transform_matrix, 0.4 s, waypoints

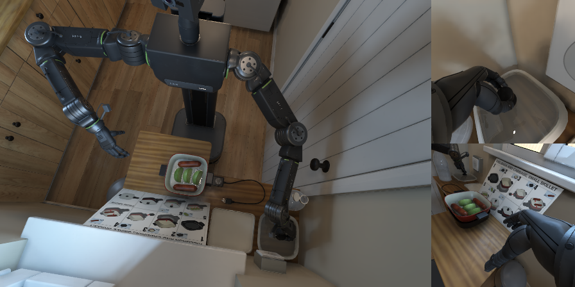R 383 -226 195, -17 38 -91, 91 41 0, 81, tips 13 -10 103, 18 89 104, 3 89 105, -10 90 102, -24 88 86. L 651 488 76, 39 -6 -92, -16 -99 -1, 29, tips 13 -20 104, 20 -60 105, 5 -62 105, -8 -36 47, -18 -36 42. Base. Camera 581 132 1007, -30 1 -95, -15 99 6
right matrix: -0.367 0.914 -0.172 0.383 0.831 0.405 0.382 -0.226 0.418 -0.003 -0.908 0.195; gripper: 0.081; thumb: 0.013 -0.010 0.103; index: 0.018 0.089 0.104; middle: 0.003 0.089 0.105; ring: -0.010 0.090 0.102; little: -0.024 0.088 0.086
left matrix: 0.906 -0.158 0.392 0.651 -0.147 -0.987 -0.058 0.488 0.396 -0.005 -0.918 0.076; gripper: 0.029; thumb: 0.013 -0.020 0.104; index: 0.020 -0.060 0.105; middle: 0.005 -0.062 0.105; ring: -0.008 -0.036 0.047; little: -0.018 -0.036 0.042
base: 0.000 0.000 0.000

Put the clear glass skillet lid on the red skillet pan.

right matrix: -0.367 0.914 -0.172 0.382 0.831 0.405 0.382 -0.227 0.419 -0.002 -0.908 0.195; thumb: 0.013 -0.011 0.103; little: -0.023 0.087 0.086
left matrix: 0.785 -0.522 0.335 0.613 -0.478 -0.853 -0.208 0.344 0.395 0.003 -0.919 0.129; gripper: 0.014; thumb: 0.014 -0.039 0.098; index: 0.018 -0.049 0.102; middle: 0.005 -0.055 0.102
